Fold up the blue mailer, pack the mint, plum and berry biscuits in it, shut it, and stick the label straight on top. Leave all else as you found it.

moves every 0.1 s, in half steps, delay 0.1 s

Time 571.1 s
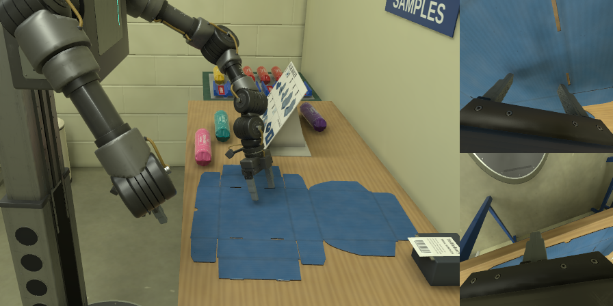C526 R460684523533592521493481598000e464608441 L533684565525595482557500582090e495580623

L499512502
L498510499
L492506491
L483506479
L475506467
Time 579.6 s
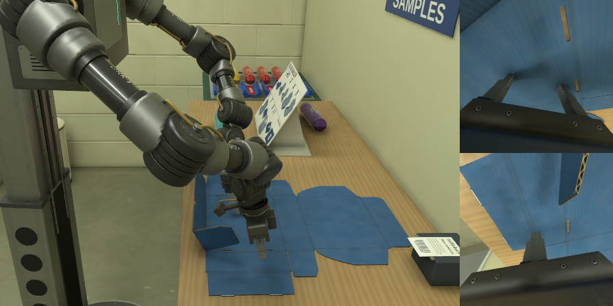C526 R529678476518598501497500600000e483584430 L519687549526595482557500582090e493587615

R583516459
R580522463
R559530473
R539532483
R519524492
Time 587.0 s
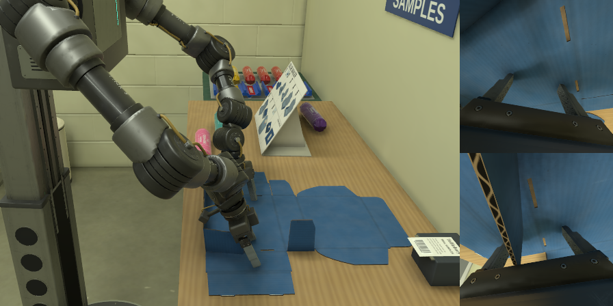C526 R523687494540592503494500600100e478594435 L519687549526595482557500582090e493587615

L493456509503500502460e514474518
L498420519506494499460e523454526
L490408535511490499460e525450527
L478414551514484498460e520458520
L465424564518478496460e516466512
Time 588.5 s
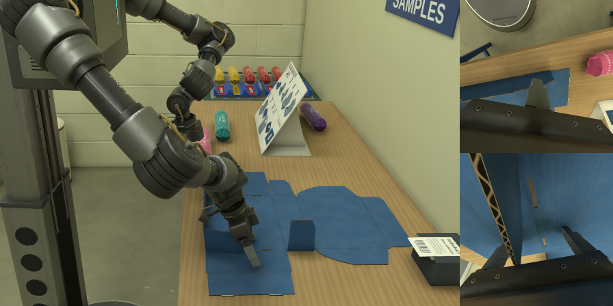C526 R523687494540592503494500600100e478594435 L477669581521598501536491593000e492579632

L538544510
L572512516e502474530
L586494504499500502500e519464512
L581494487498500503500e525472491
L573494469499500504500
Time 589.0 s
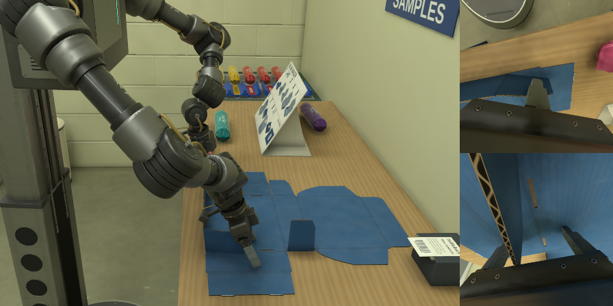C526 R523687494540592503494500600100e478594435 L490676582520598501537491593000e489580637

L567494454499500504500
L552496437499500504500
L537498427499500504500
L518500422501500506500
L502500423e516506421
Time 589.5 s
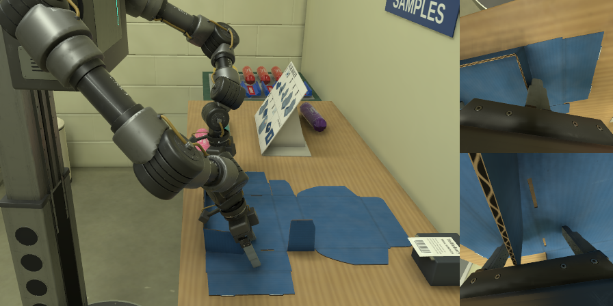C526 R523687494540592503494500600100e478594435 L503675568516599501537494593000e496578625

L485502432500500503500e510508432
L476504443
L470506454
L470504464
L474504475
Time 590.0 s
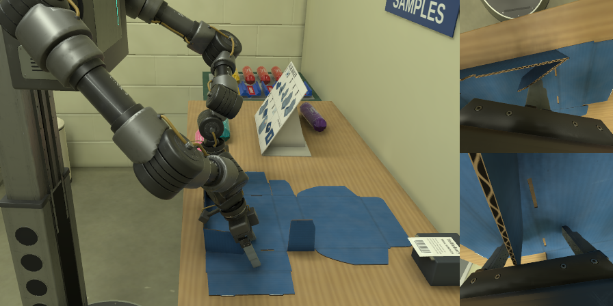C526 R523687494540592503494500600100e478594435 L498675552514599501537494593000e498581608

L484502488
L511500509
L536500528
L544498547
L538498558e502480555
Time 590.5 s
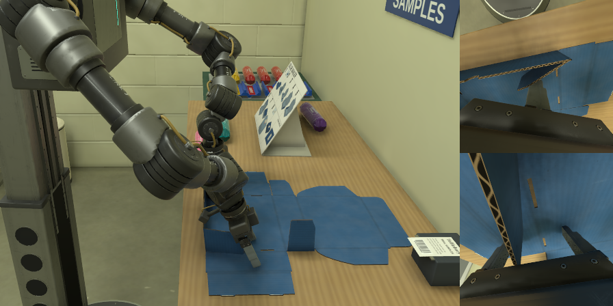C526 R523687494540592503494500600100e478594435 L499675554514599501537494593000e498581608

L526498567500500497500e498480564
L520500574500498497500e491484569
L539506577498488496500e488486570
L567510576497476498500e488484564
L583512573496470499500e488486551
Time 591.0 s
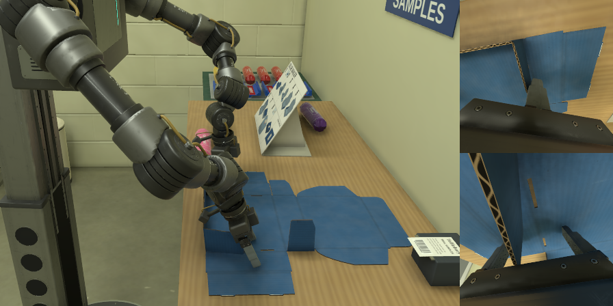C526 R523687494540592503494500600100e478594435 L508676572516599501531494595000e496577625

L587512571496470499500e489486543
L586514568494472498500e492490529
L589514565494474498500
L587518561496476499500
L584524556497478500500
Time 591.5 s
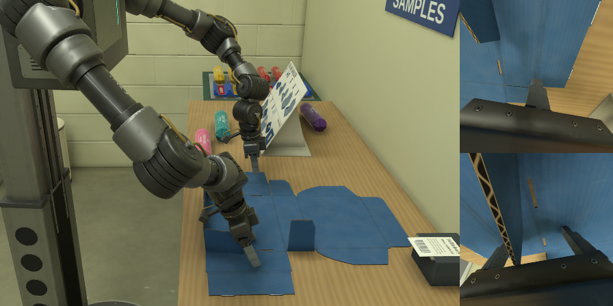C526 R523687494540592503494500600100e478594435 L530679591517599501506498600000e494574634

L567534540498482499500
L545538527498488499500
L523528513
hold
hold
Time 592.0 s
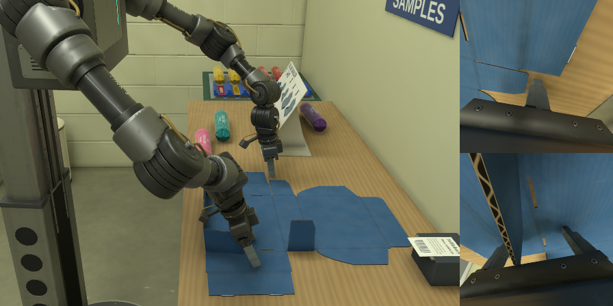C526 R523687494540592503494500600100e478594435 L543686599517599501494500600000e494578629

hold
hold
hold
L504504498
hold
L504504498
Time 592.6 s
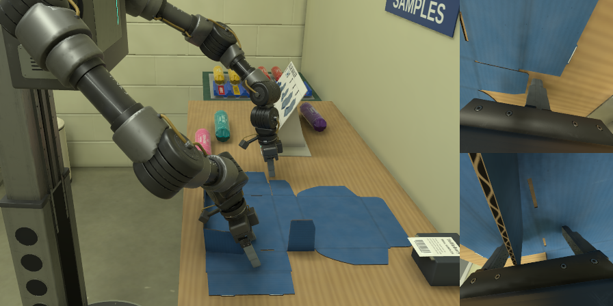C526 R523687494540592503494500600100e478594435 L543686599517598501494500600000e494578628

hold
hold
hold
L503508500
L503512500
L503512500
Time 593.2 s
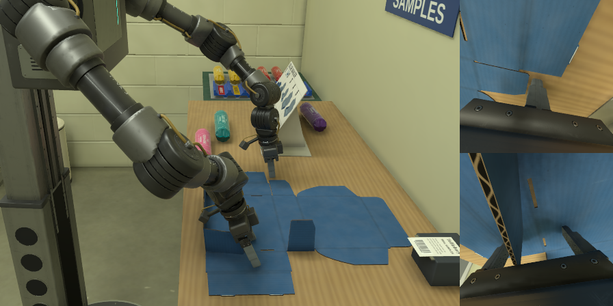C526 R523687494540592503494500600100e478594435 L543687599517598501494500600000e494578628

L502508497
L503506487
L504502475
L504492475
L506480487
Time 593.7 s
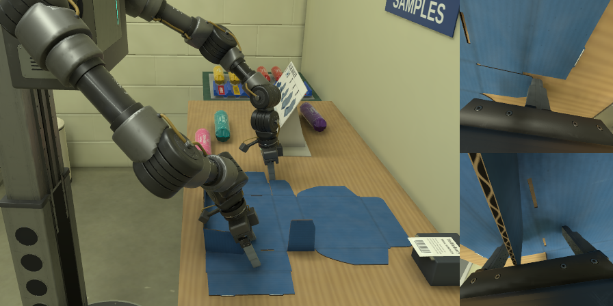C526 R523687494540592503494500600100e478594435 L543688597517598502494499600000e494580625

R500518500 L505462481e513472513
L504450472
R500518500 L504442462
L506440451
L505450438
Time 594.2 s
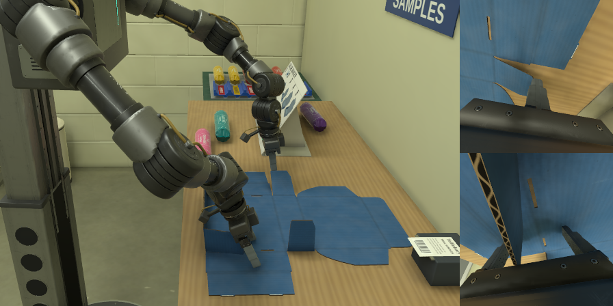C526 R523687494540592502494500600100e478594435 L544676593518598503494498600000e497573628

L507462429
L507478419492502501500
L506494415484502500500e511498470
L507500419483500499500e507504472
L507504419483498499500
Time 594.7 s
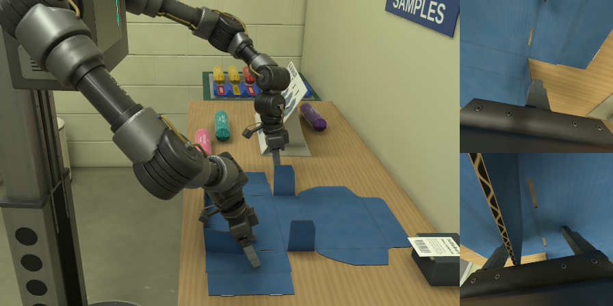C526 R523687494540592502494500600100e478594435 L545667575518598496495505600000e501569622

L505518420483500499500
L507530424483500499500
L507542427483500499500
L508548435486500499520
L505550458486500499500
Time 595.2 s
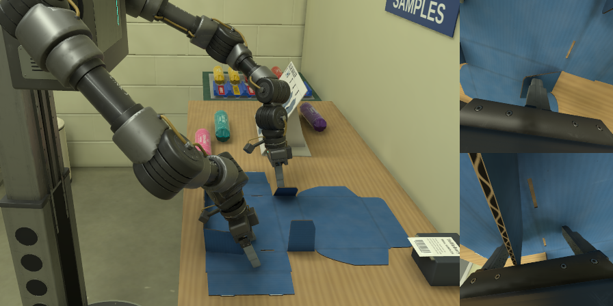C526 R523687494540592502494500600100e478594435 L546674555518597481494520598000e500576611

L503550480488500499540
L502540504493500499540
L500524513496500499527
L504512495506500499500
L506504469514500498500e509492443
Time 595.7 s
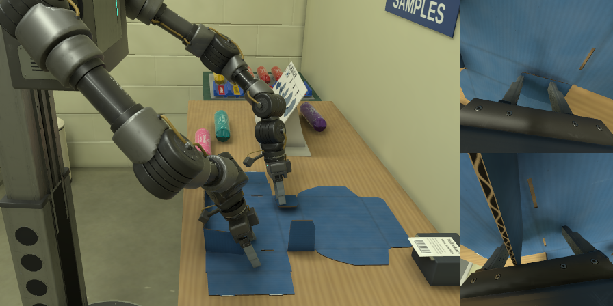C526 R523687494540592502494500600100e478594435 L546683552519595475494527596050e497583607

L510480467517500498500e517478450
L515460491516500500500e519468479
L518450519514500501500e522460502
L518450542519498502500
L519460560526498503500
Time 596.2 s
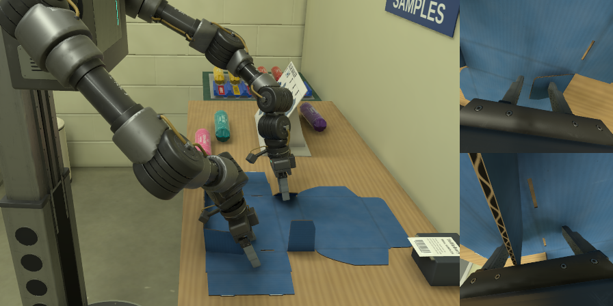C526 R523687494540592502494500600100e478594435 L548675551520597489495513599050e501577599

L516474566529500502495
L510484564522500502500
L504490554
L500496538
L501502524499500502495
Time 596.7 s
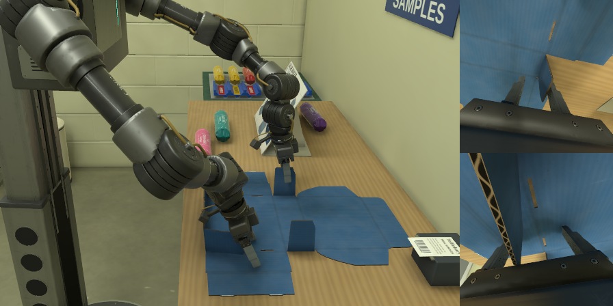C526 R523687494540592502494500600100e478594435 L551669566519598505494496600045e504571603

L501504511
L503502502500500500495
hold
L503502500500500500495
hold
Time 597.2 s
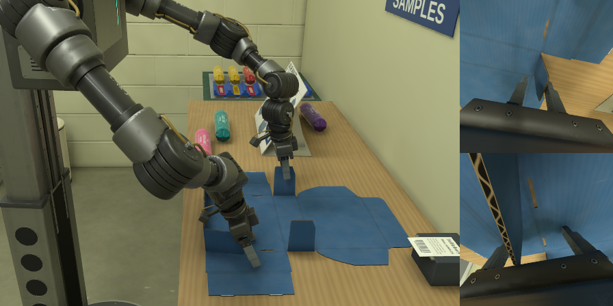C526 R523687494540592502494500600100e478594435 L550669569519598504494497600030e503571606

L503504500500500500495
hold
L501502498502500501495
hold
L504502498500500500495
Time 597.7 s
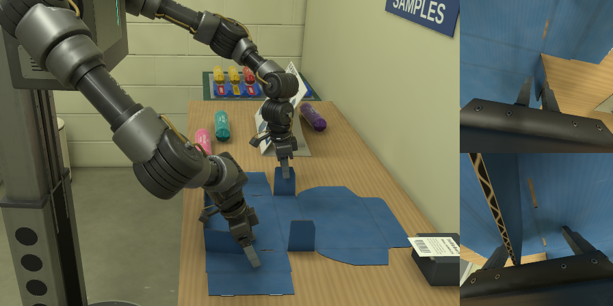C526 R523687494540592502494500600100e478594435 L550669569519598505494496600020e503571606

hold
L503502500499500502495
hold
L503502500500500500497
hold
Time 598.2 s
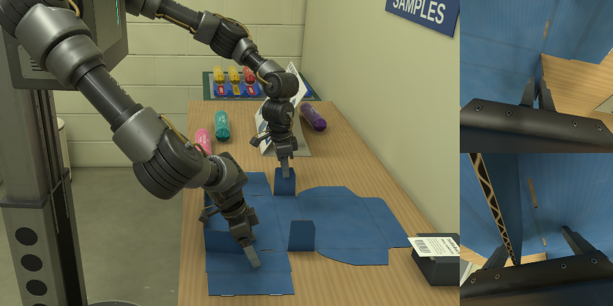C526 R523687494540592502494500600100e478594435 L550669568519598504494497600005e503571606

L503502500500500500497
hold
hold
hold
L486498502498500499500
L466494501498500496504
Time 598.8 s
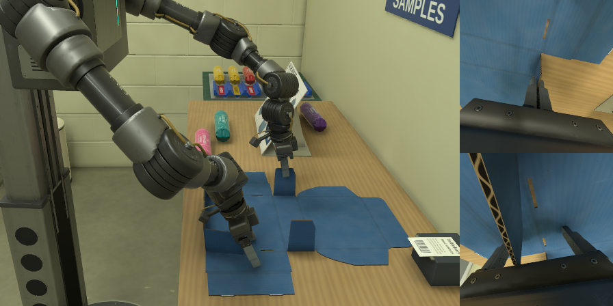C526 R523687494540592502494500600100e478594435 L550669568519598504494497600002e503571606

L444496499497500498500e492502549
R501518498 L431500494497500498500e490508538
L424512486500498497500e487516526
R504502498500500500500 L511502499500500503504
R504502498500500500500
